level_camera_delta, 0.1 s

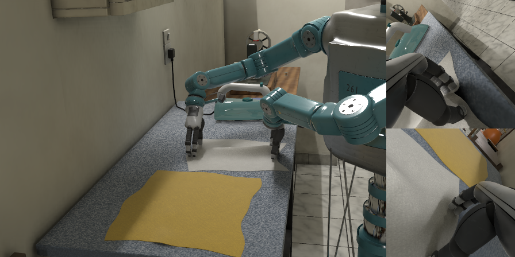R -16 564 1510, -1 100 -2, -25 -2 -97, 89, tips 15 -11 123, 21 94 126, 4 93 125. L 231 564 1440, -12 99 5, -22 2 -97, 29, tips 15 -23 124, 21 -65 124, 4 -68 124. Camera 1399, -1 31 95, 100 5 0

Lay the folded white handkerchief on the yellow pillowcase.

R500493498500500500507t500498500i500509499m500520499 L500503498500500500501t500502500i500501501m500501501
